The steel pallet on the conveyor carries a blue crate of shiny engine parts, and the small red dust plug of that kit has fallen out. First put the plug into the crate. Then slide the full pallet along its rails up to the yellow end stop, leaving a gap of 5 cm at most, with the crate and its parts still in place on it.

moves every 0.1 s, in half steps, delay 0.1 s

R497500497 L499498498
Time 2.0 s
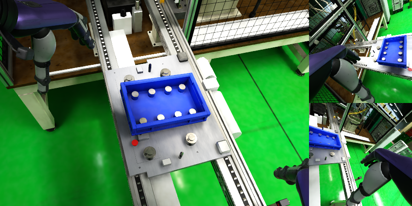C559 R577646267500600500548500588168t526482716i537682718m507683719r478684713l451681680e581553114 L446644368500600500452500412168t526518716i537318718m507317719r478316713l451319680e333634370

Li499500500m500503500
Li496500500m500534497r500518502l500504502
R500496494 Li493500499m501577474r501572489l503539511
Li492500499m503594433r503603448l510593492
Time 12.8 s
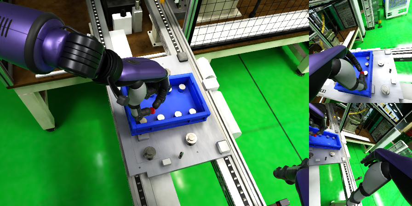C559 R577646268500600500548500588168t526482716i537682718m507683719r478684713l451681680e581553114 L512681354514597479424497435002t529440696i531402697m511422612r483427600l462428591e353605369

L533496533504530499500
L534496531506530500500
L533496533506530500500
L533498530504530502500
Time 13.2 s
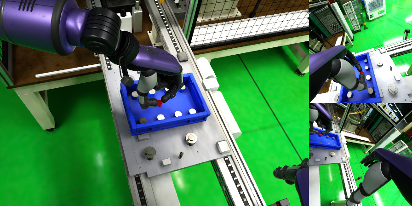C559 R578646267500600500548500588168t526482716i537682718m507683719r478684713l451681680e581553114 L519680361504598479410494457002t529440696i532402697m511422612r483427600l462428591e362606367

L533502530504530502500
L530506527506530500500
L528510521506530500500e569530473
L524518516506528500500e571530469
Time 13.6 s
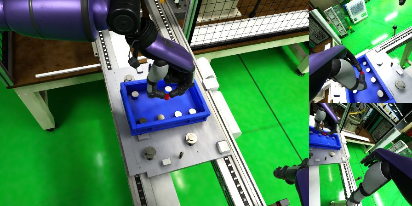C559 R578646268500600500548500588168t526482716i537682718m507683719r478684713l451681680e581554114 L526682367494598480402491483002t529440696i532402697m511422612r483427600l462428591e375610362

L520544514504516499500e559542471
L517568514e543552477
L506584508e525560484
L498584501e512560490
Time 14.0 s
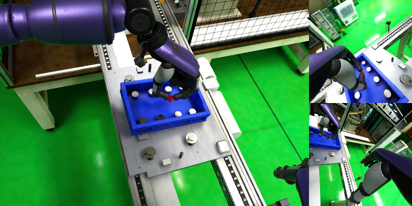C559 R577646267500600500548500588168t526482716i537682718m507683719r478684713l451681680e581553114 L529693371491598481401489491002t529440696i532402697m511422612r483426600l462428591e383615358

L498564494e511550491
L498544494e514540488
L497532497e518532487
L499524498e521528488
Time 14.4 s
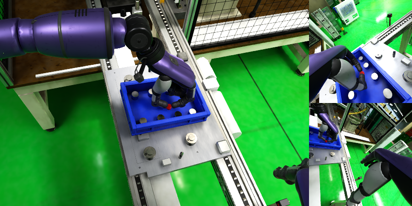C559 R577646267500600500548500588168t526482716i537682718m507683719r478684713l451681680e581553114 L530707371493598482401491490002t529440696i532402697m511422612r483426600l462428591e382624358

L497514497502500499500
L497504497
hold
hold
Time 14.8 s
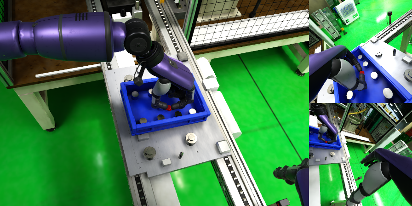C559 R578646267500600500548500588168t526482716i537682718m507683719r478684713l451681680e581553114 L530709371493598482401491490001t529439695i532402697m511422612r483426600l462428591e382625358

Li500502500
Lt500499500i500501500
Lt500501500i500499500l500500501
Lt500503500i500498500l500500501
Lt500504500i500496500l501500500
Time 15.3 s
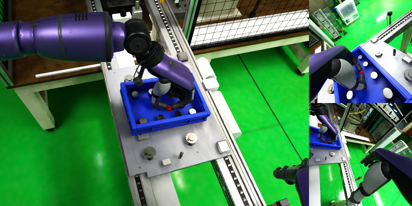C559 R577646267500600500548500588168t526482716i537682718m507683719r478684713l451681680e581553114 L530709371493598482401491490002t529440695i532402697m511422612r483426600l462428592e382625358

Lt500505501i499495500l501500500
Lt500510500i498487500m500501508r500502507l501502504
Lt500506500m500502512r500502508l501502507
Lm500502513r500501505l500502505
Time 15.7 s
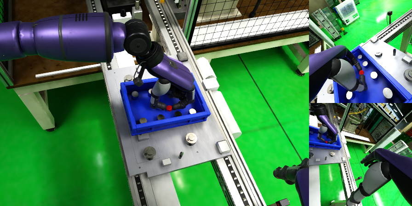C559 R578646267500600500548500588168t526482716i537682718m507683719r478684713l451681680e581553114 L530710371493598482401491490011t529446696i531395697m511423614r483427602l462429593e382625358

Lm499500509r500500503l500501503
Lm499500504r500500504l500500503
Lm500499503l501500503
Lr500500504l501500503
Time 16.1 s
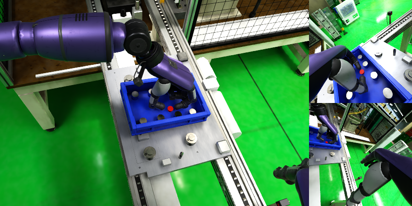C559 R578646267500600500548500588168t526482716i537682718m507683719r478684713l451681680e581553114 L530710371493598482401491490018t529450695i530387697m511424628r483428610l462431600e382625358

Lr500500504l501500503
hold
Lr500501502l500501502
Lr500501501
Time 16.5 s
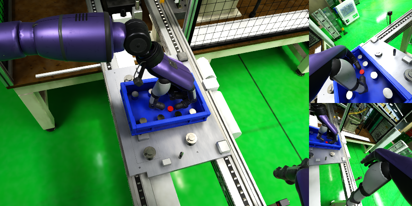C559 R578646267500600500548500588168t526482716i537682718m507683719r478684713l451681680e581553114 L530710371493598482401491490018t529449695i530387697m511424629r483429615l463432604e382625358

L497494497
L497482497
L497466497t500495500i500503500
L497448500i500504500
L498436501
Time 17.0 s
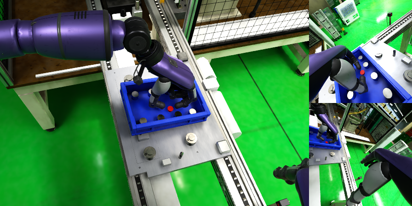C559 R578646268500600500548500588168t526482716i537682718m507683719r478684713l451681680e581553114 L529706370493598482401492490017t529449695i530387697m511424629r483429615l462432604e381624359

L495420504t500498500i500504500e525468489
L488412508t500498500i500504500e520462493
L471416527503500500500i501504500
L448440544506500500500t500498500i501505500
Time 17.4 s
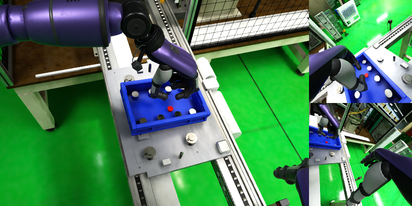C559 R578646267500600500548500588168t526482716i537682718m507683719r478684713l451681680e581553114 L528688373494598483401492490009t529443695i530392698m511424629r483429615l462432604e378613361

L435466560506498498500t500497500
L426488568504498499500i500505500e456510516
L426500570504498499500t500497500i500505500e459514514
L429502571504498499500t500497500i500505500e465518511
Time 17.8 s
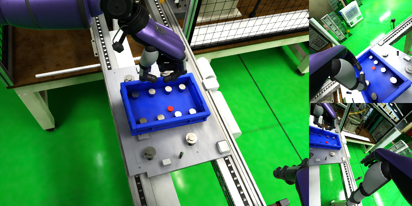C559 R577646267500600500548500588168t526482716i537682718m507683719r478684713l451681680e581554114 L516682384496599489401495488005t529441696i531396698m511424629r483429615l462432604e366611366

L426500570504500499500t500497500i501505500e465518508
L425502569506500500500t500497500i501505500e467520507
L426500570507498499500t500497500i501505500e467518507
L428508569507498499500t500496500i500505500e468520506
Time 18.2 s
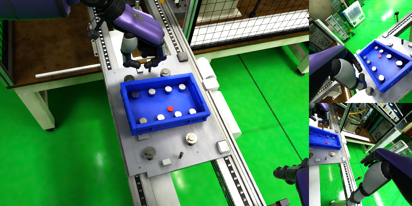C559 R577646268500600500548500588168t526482716i537682718m507683719r478684713l451681680e581553114 L498682403499600495401499487000t529437696i532403698m511424629r483429615l462432604e346612371

L436522564507498499500t500496500i500505500
L445542552506498500500t500496500
L466562531t500496500
L486574514t500496500
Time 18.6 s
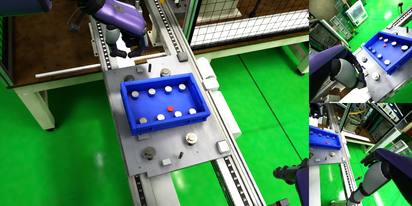C559 R577646267500600500548500588168t526482716i537682718m507683719r478684713l451681680e581554114 L486687415501600500401501485000t530433696i532407699m511424629r483429615l462432604e337615372

L497580503t500495500e536544493
L500574500t500498499i500503499m499500500r500500499
L499560498t501497498i501505497m500500495r500500495l501499496
L499546496m500501494
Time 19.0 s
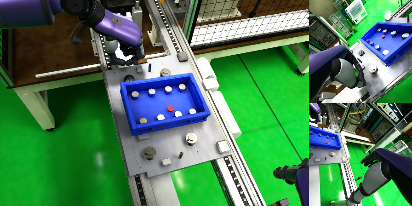C559 R578646267500600500548500588168t526482716i537682718m507683719r478684713l451681680e581553114 L485706418500600499401500486000t529430696i532407699m511424629r483429615l462432604e338625371

L499536496i501504498m500500494r500500495l501499495
L499526496t500496499m500500494r500500495l501499496
L499514496m500500494r500499495l501499496
Lm500500495r500499495l500499496
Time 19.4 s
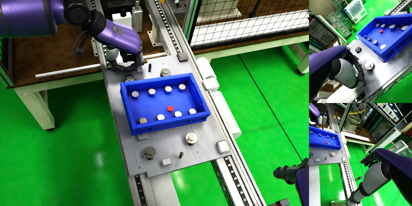C559 R578646267500600500548500588168t526482716i537682718m507683719r478684713l451681680e581553114 L485714418500600499401500485000t530430696i532408698m511424621r483429608l463430597e338629370

Lm500500495r499499495l500499496
Lm500499496r499499496l500499496
Lm500499496r499498497l500499497
L501498489m500499498r500498498l500499498
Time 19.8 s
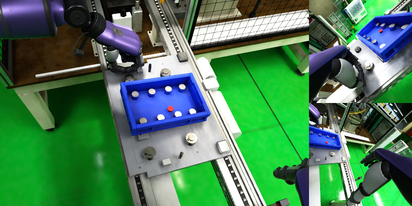C559 R578646267500600500548500588168t526482716i537682718m507683719r478684713l451681680e581553114 L485714418500600500401500485000t530430696i532408698m511423615r483428602l462429592e338629370

L505498478r500498498
L505498469
L507498465e526504496
L510498463
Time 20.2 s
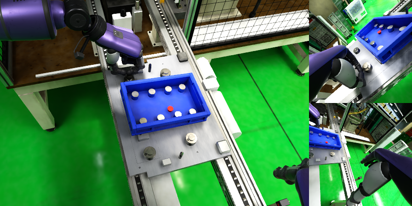C559 R578646267500600500548500588168t526482716i537682718m507683719r478684713l451681680e581553114 L486714414500600500401500485000t530430696i532408698m512422613r483426600l462428591e337628371

L517498446
L524498423
L530498402
L534498388
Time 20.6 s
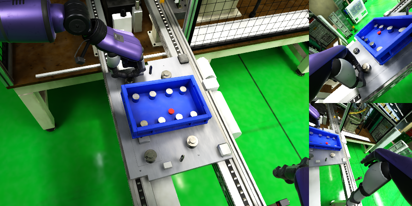C559 R577646268500600500548500588168t526482716i537682718m507683719r478684713l451681680e581553114 L487714407501600500401501483000t529430696i532408699m512422613r483426600l462428591e336627371

L532498384e534500497
L532498386
L529496392
L527498396
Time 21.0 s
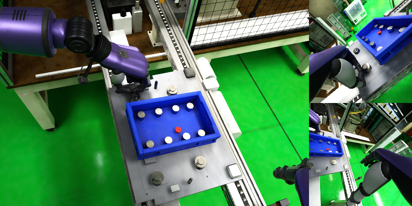C559 R578646267500600500548500588168t526482716i537682718m507683719r478684713l451681680e581553114 L493714386501600500401501484000t529430696i532408699m512422613r483426600l462428591e339626371

L527498399
L527498396e547508494
L527498393e549506493
L528498390
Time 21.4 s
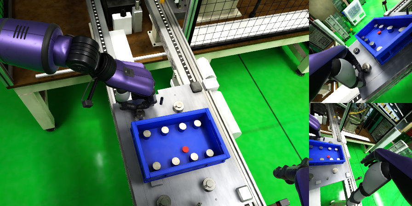C559 R577646268500600500548500588168t526482716i537682718m507683719r478684713l451681680e581553114 L498714370501600501401501483000t529429696i532407699m512422613r483426600l462428591e342625370

L529498389
L529498389
L529498392
L527498393e558510485
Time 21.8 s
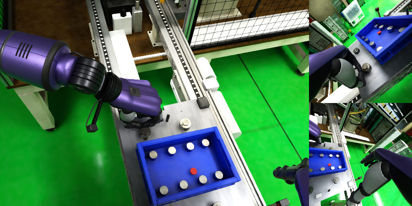C559 R578646268500600500548500588168t526482716i537682718m507683719r478684713l451681680e581553114 L504714348501600500401501483000t529429696i532407699m512422613r483426600l462428591e352627368

L526496397e558506485
L522496405
L518496416
L514496430
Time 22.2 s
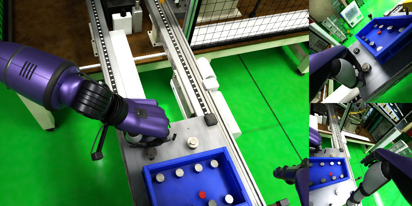C559 R578646267500600500548500588168t526482716i537682718m507683719r478684713l451681680e581553114 L509714332500600500401500484000t529429696i532407699m512422613r483426600l462428591e360627367

L512498443
L509498458
L505498469
L502498480
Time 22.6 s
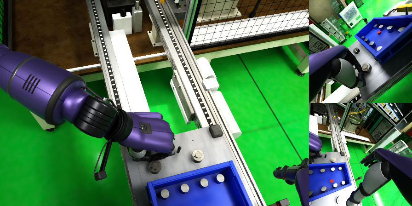C559 R578646267500600500548500588168t526482716i537682718m507683719r478684713l451681680e581553114 L512714321500600500401500484000t529429696i532407699m512422613r483426600l462428591e366629364

hold
L498498488
hold
L498496488
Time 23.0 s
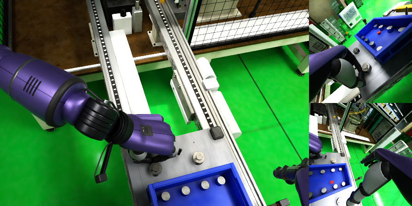C559 R578646268500600500548500588168t526482716i537682718m507683719r478684713l451681680e581554114 L512714320500600500401500484000t529429696i532407699m512422613r483426600l462428591e367629364

L496482493
L496466498e501482502
L493446504
L488434513t500498499i500504498
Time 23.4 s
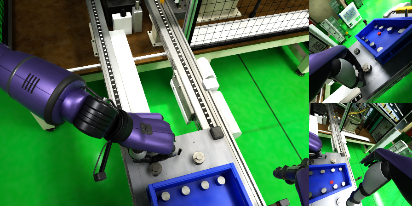C559 R578646268500600500548500588168t526482716i537682718m507683719r478684713l451681680e581553114 L512709320501600500401501485000t529429696i532407699m512422613r483426600l462428591e365625365

L476424518t499514512i497486512m500500503r500501503l501501503
L469410519t494552525i494444524m499501509r500505506l502504505e473452512
L463402518t498575521i495422518m500504511r500501509l501502507e471446512
L461398519t499571506i497432503m499501512r500501506l500501505e469448510
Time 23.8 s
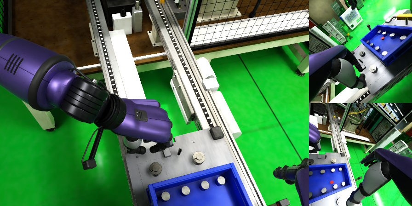C559 R578646268500600500548500588168t526482716i537682718m507683719r478684713l451681680e581553114 L507692324502600500401502485039t526461717i527370721m511423619r483430605l463431595e358614368

L460402524i500465495m500499509r500500504l500501504e470454507
L461402525t500517496i501487497r500500504l500500503e468456506
L464410520r500500504l501500503e474460504
L468424511r500500504l501500503
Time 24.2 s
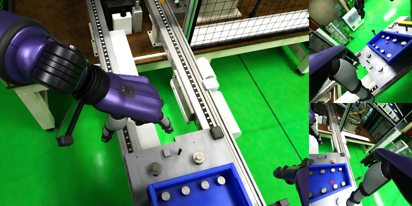C559 R578646268500600500548500588168t526482716i537682718m507683719r478684713l451681680e581553114 L499673329502600500401502485120t526517717i526318717m511424630r483429611l462432600e351605370

L477444507t500501500r500500503l500500503
L484462506r500500502l500500502
L491480502
hold
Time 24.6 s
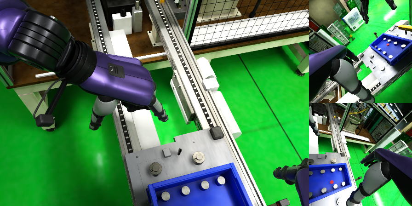C559 R578646267500600500548500588168t526482716i537682718m507683719r478684713l451681680e581554114 L494660331502600500401502485122t526519716i527318717m511423630r483429615l462431604e345598370

hold
L499498498
hold
hold
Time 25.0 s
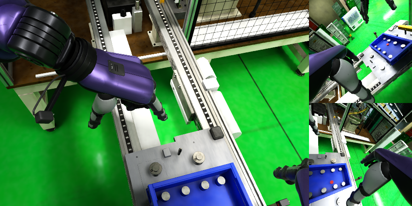C559 R578646267500600500548500588168t526482716i537682718m507683719r478684713l451681680e581554114 L493659331500600500401500485122t526519716i527318717m511423630r483429615l463431604e346598370

hold
hold
hold
hold
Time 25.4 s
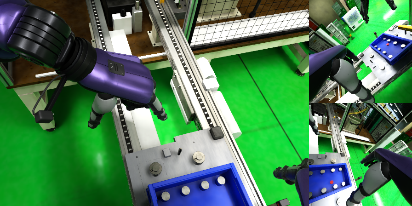C559 R578646267500600500548500588168t526482716i537682718m507683719r478684713l451681680e581554114 L493659331500600500401500485122t526519716i527318717m511423630r483429615l463431604e346598370

hold
hold
hold
hold
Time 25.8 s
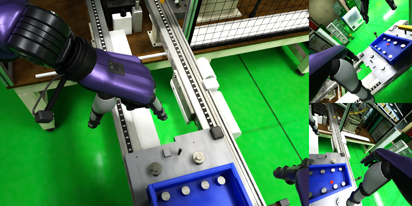C559 R578646267500600500548500588168t526482716i537682718m507683719r478684713l451681680e581554114 L493659331500600500401500485122t526519716i527318717m511423630r483429615l463431604e346598370

done
